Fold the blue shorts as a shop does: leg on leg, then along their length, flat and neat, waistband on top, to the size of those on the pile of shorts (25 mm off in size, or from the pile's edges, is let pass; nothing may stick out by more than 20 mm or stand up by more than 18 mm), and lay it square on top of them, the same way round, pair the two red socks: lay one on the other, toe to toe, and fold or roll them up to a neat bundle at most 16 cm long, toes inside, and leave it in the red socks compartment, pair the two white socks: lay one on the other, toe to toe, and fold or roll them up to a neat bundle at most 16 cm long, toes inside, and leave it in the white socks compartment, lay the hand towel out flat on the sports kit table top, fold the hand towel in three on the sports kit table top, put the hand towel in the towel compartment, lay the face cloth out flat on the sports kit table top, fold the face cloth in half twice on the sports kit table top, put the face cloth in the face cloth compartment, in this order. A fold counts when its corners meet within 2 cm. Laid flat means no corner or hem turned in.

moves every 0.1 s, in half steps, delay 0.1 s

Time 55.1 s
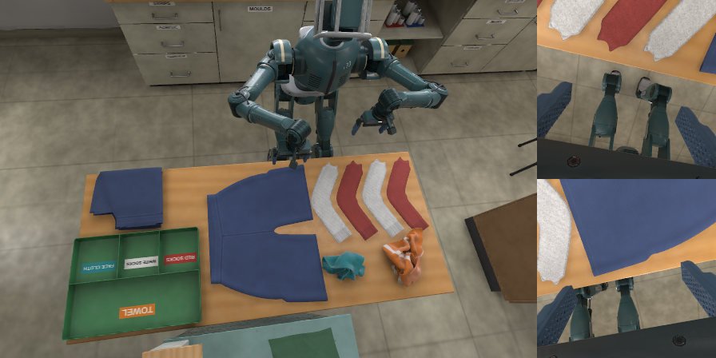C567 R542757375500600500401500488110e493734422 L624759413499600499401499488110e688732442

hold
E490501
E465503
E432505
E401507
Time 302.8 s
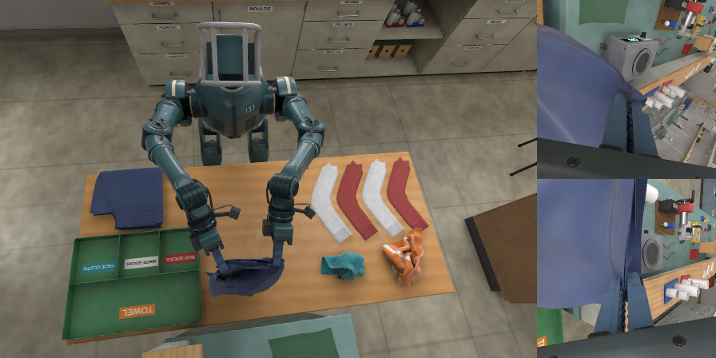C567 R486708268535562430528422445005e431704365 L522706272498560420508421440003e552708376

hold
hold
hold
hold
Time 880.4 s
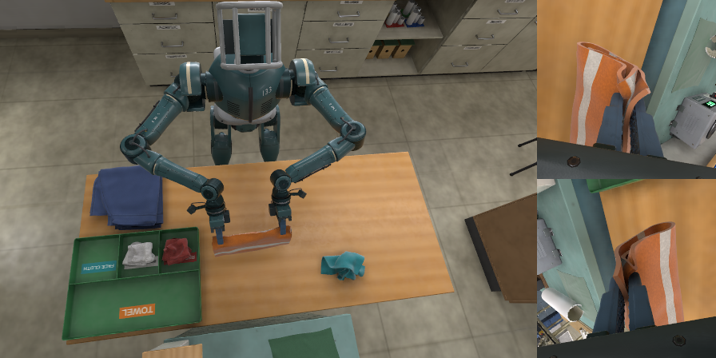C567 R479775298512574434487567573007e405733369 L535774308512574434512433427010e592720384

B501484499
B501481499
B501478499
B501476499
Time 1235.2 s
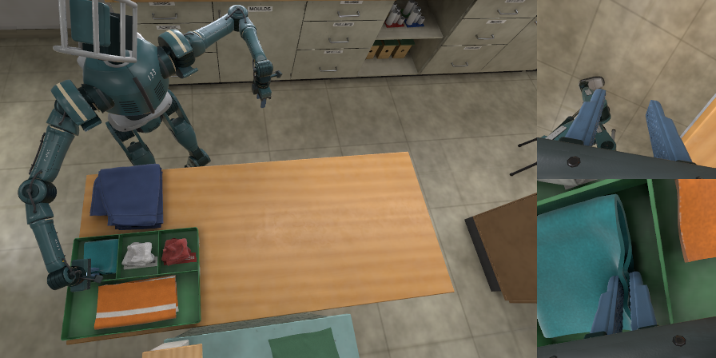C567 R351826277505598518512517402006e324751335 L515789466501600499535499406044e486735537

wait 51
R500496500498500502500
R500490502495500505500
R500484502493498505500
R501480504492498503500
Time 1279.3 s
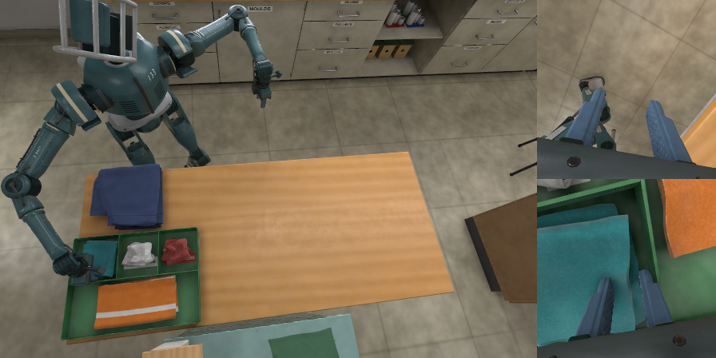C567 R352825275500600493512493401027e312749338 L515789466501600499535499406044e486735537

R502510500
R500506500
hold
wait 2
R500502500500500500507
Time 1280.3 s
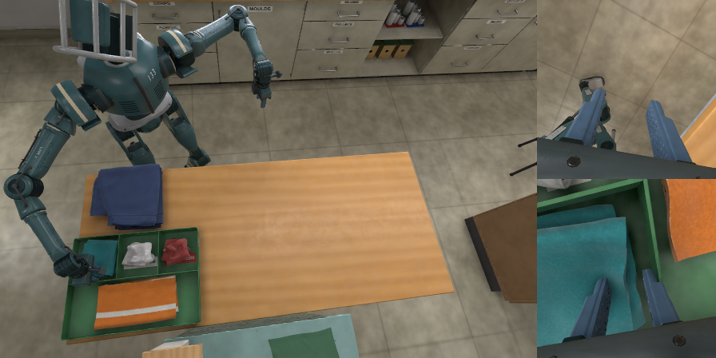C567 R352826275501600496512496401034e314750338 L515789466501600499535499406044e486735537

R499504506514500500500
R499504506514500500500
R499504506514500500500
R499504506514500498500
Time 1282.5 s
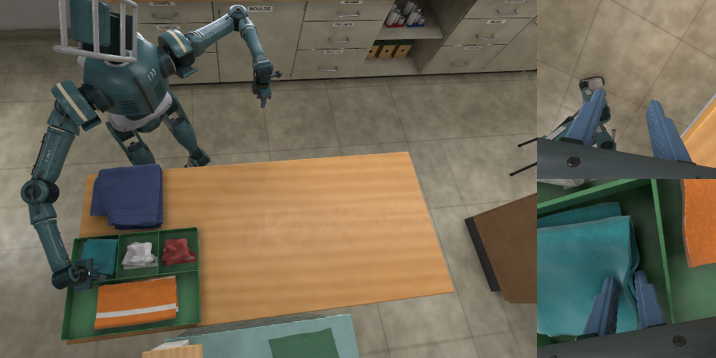C567 R352827277500598518512518402019e326753335 L515789467501600499535499406044e486735537

R500504498
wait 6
R499502496498500500500
R499502496496500501500
R498502498494500501500
R496502501494500501500
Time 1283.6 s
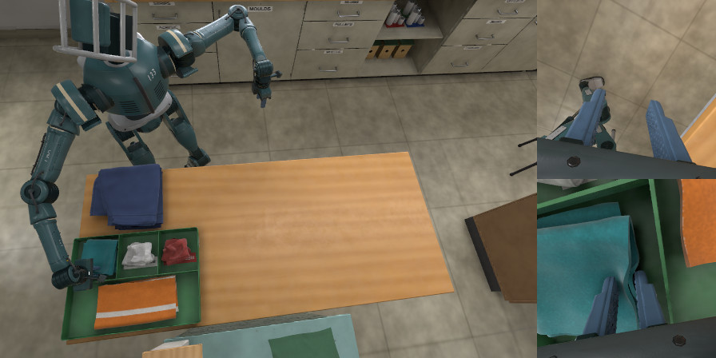C567 R352827277500599517512517402019e326753335 L515789466501600499535499406044e486735537

hold
R498502498
hold
hold
R498502500498500500491
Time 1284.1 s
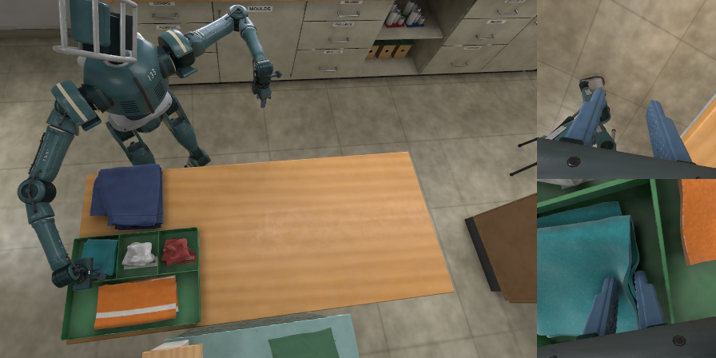C567 R352827277500599515512515402019e323752335 L515789466501600499535499406044e486735537

R498502500498500500491
R498504498498500500494
R500504498500500500495
hold
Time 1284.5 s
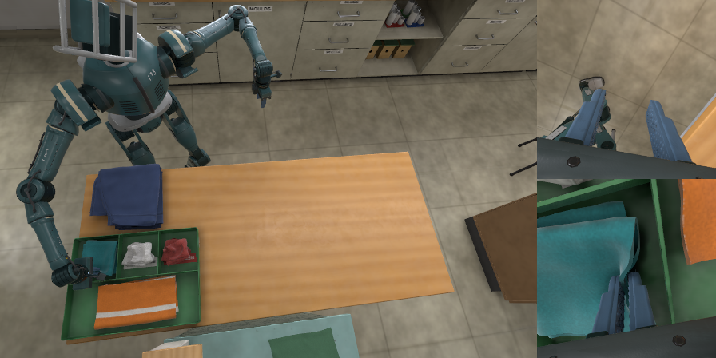C567 R351827277500599514512514402007e323752335 L515789466501600499535499406044e486735537

hold
hold
R498504500500500500490
hold
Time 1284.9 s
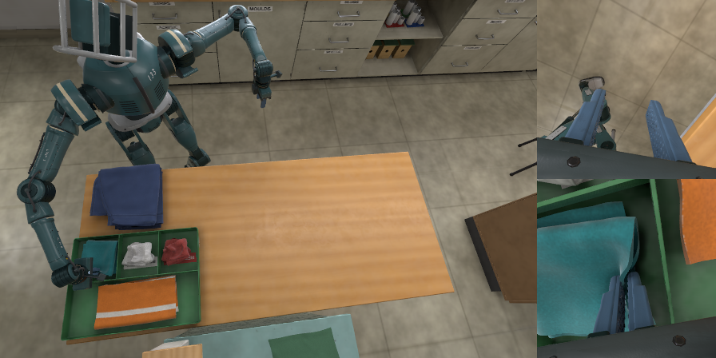C567 R351827277500599515512514402005e323752335 L515789467501600499535499406044e486735537

hold
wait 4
R500498500498498502500
R500490502494498503500
R501482504494500501500
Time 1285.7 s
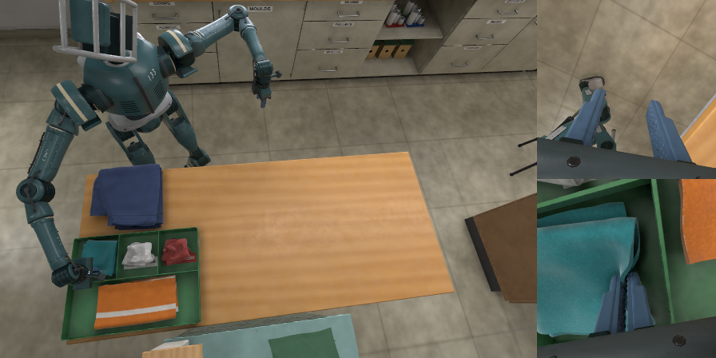C567 R352826277499599514512514402005e323752335 L515789466501600499535499406044e486735537

R499476506494500499500
R499472506492500499500
R497470508492500501500
R497470510492500501500
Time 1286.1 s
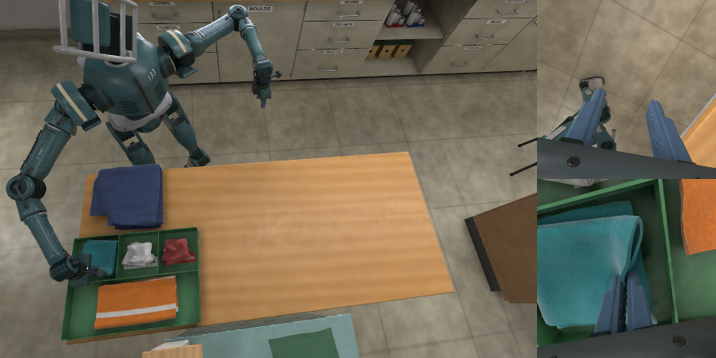C567 R351821278499600508512508401004e316749337 L515789466501600499535499406044e486735537

R497474510494500501500
R497478508496500501500
R499484506496500501500
hold
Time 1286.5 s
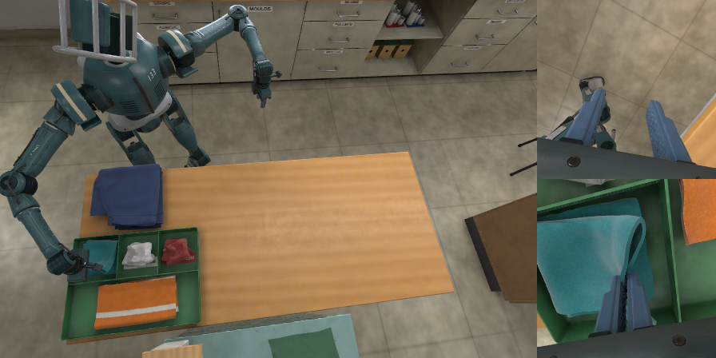C567 R351815281498600504512504401004e311746338 L515789466501600499535499406044e486735537

hold
R500500500
hold
R500498502
R499488506
R498478512498500498500
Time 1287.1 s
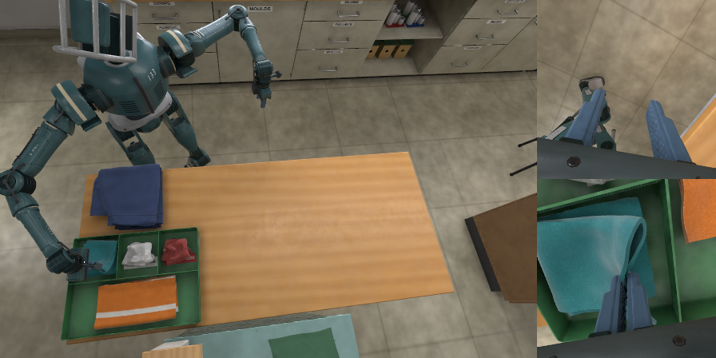C567 R351815281498600503512503401004e310745339 L515789466501600499535499406044e486735537

R497468519
R498462525498500498500
R498460527498498498500
R496460527
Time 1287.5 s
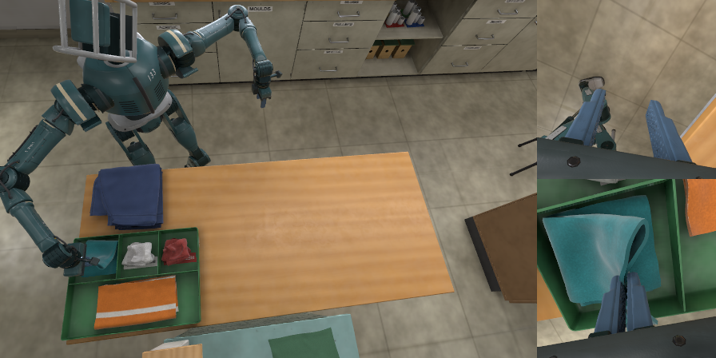C567 R350809285499600502512502401004e305742341 L515789466501600499535499406044e486735537

R496458527
R496458527500500500500
R495456523
R496454517
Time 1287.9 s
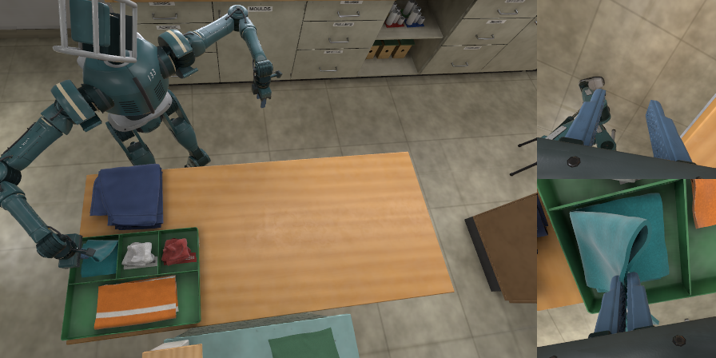C567 R350800290500600501513501401004e299739344 L515789466501600499535499406044e486735537

R499452510
R501452504
R500454500
R501454496
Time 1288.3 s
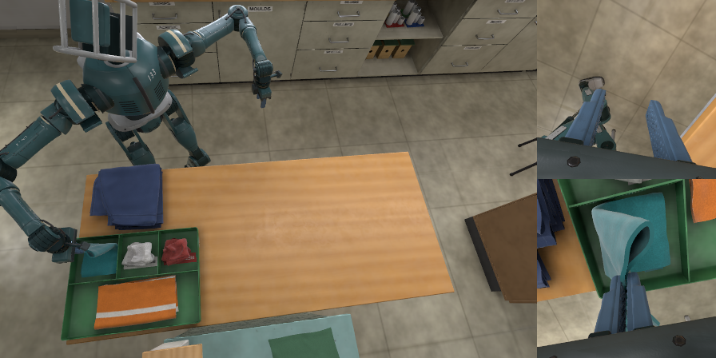C567 R349790293500600501513501401004e297737346 L515789466501600499535499406044e486735537

R504454489
R505456481e516490488
R502458475e518488485
R502456475
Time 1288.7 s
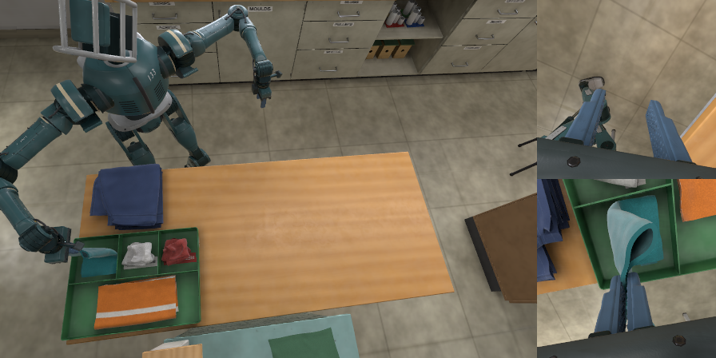C567 R350780291500600501513501401004e299736344 L515789466501600499535499406044e486735537

R503454479
R506452483
R506452489
R505450495
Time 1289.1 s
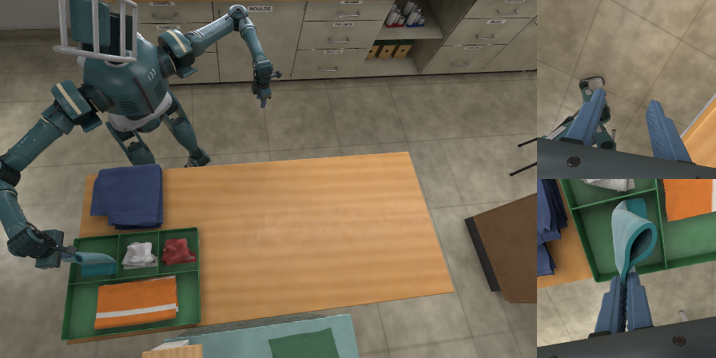C567 R350770286500600501513501401004e304734341 L515789466501600499535499406044e486735537

R504448497
R504446499
R505446503
R505448505e512478496
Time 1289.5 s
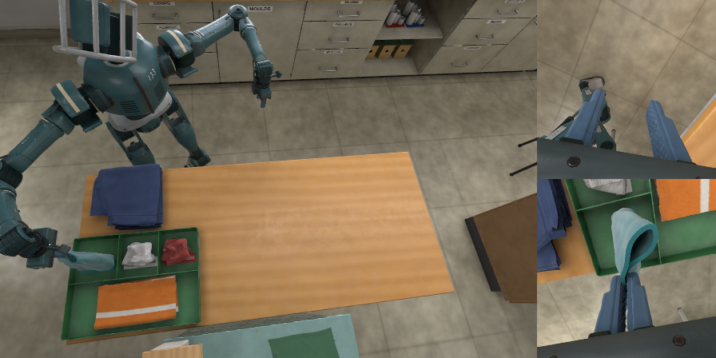C567 R351759286500600501513501401004e308731339 L515789466501600499535499406044e486735537

R505448507e508468499
R505452507e503460504
R507458509e503462504
R510464511e501466506
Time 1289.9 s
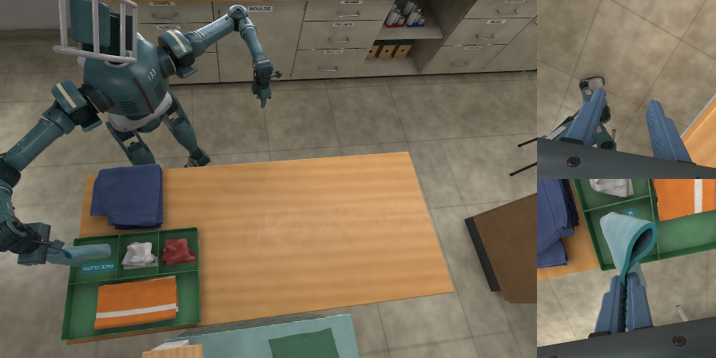C567 R353748287500600501513501401004e310725338 L515789466501600499535499406044e486735537

R515472520e499472506
R520474529e497476507
R523480533e495482507
R523484533e497488505
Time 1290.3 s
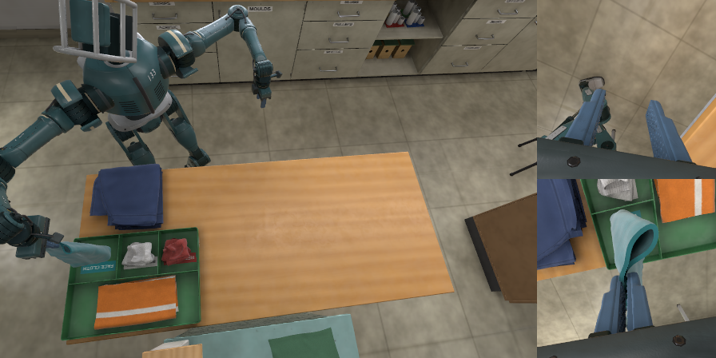C567 R356742291499600501513501401004e310719340 L515789466501600499535499406044e486735537

R522490527e500492502
R517494522e500492502
R510496513
R503498506
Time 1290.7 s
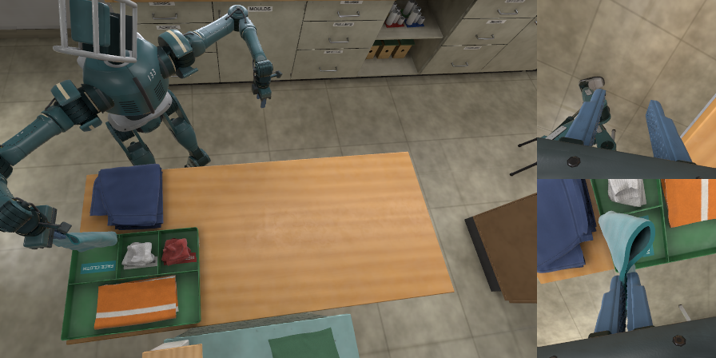C567 R360739297499600501513501401004e309716340 L515789466501600499535499406044e486735537

hold
hold
hold
hold
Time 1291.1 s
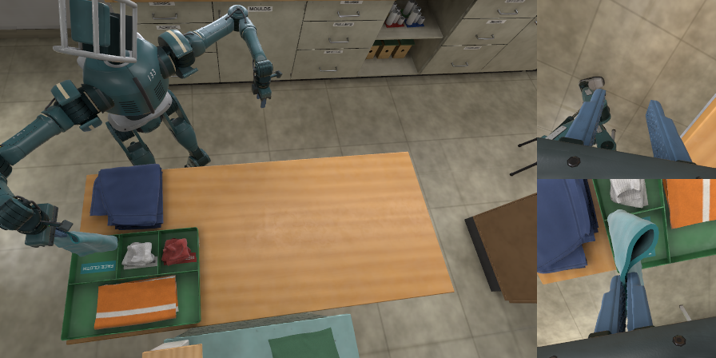C567 R360739298500600501513501401004e309716340 L515789466501600499535499406044e486735537

hold
hold
hold
hold
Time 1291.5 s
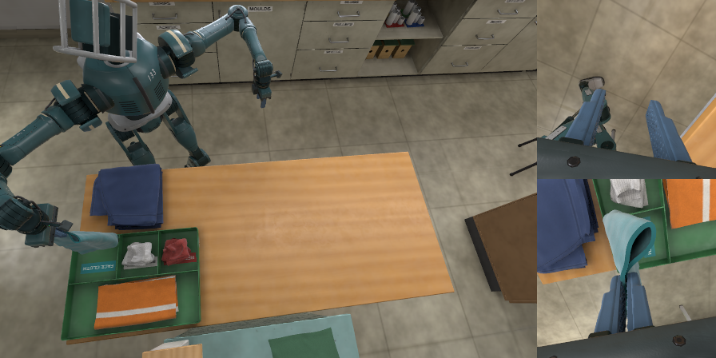C567 R360739298500600501513501401004e309716340 L515789466501600499535499406044e486735537

hold
hold
hold
hold
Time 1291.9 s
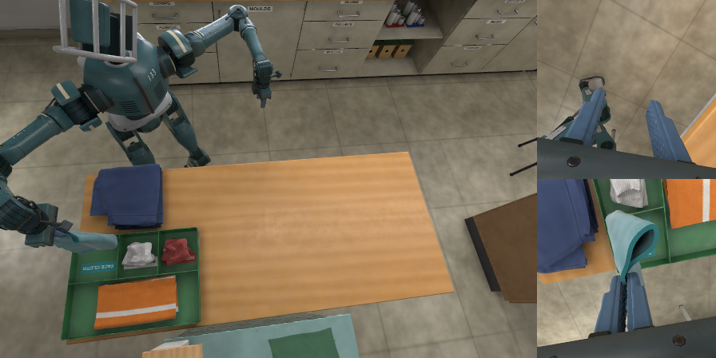C567 R360739298500600501513501401004e309716340 L515789466501600499535499406044e486735537

hold
hold
hold
hold
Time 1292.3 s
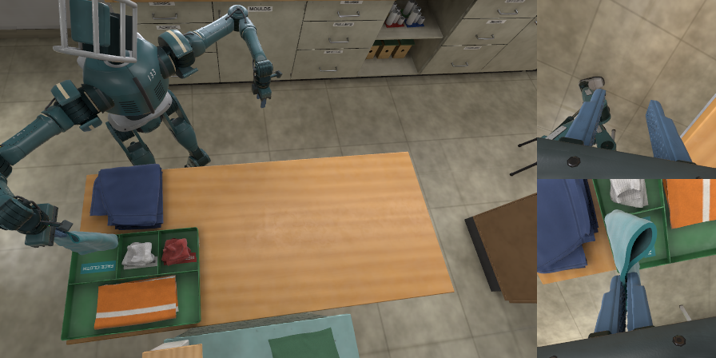C567 R360739298500600501513501401004e309716340 L515789466501600499535499406044e486735537

hold
hold
hold
hold
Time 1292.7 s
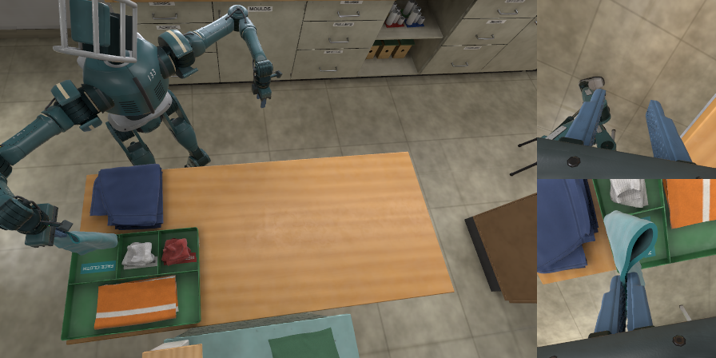C567 R360739298500600501513501401004e309716340 L515789466501600499535499406044e486735537

hold
hold
hold
hold
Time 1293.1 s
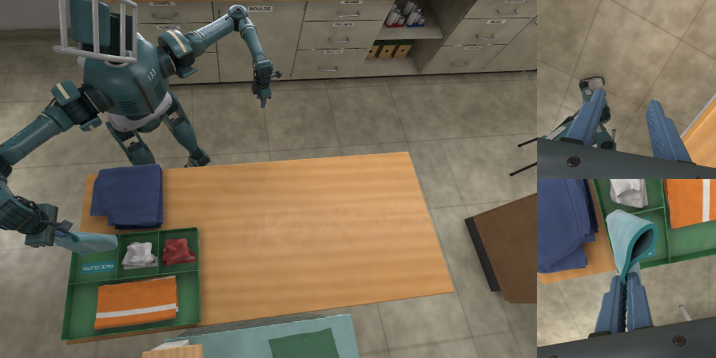C567 R360739298500600501513501401004e309716340 L515789466501600499535499406044e486735537

hold
hold
hold
hold
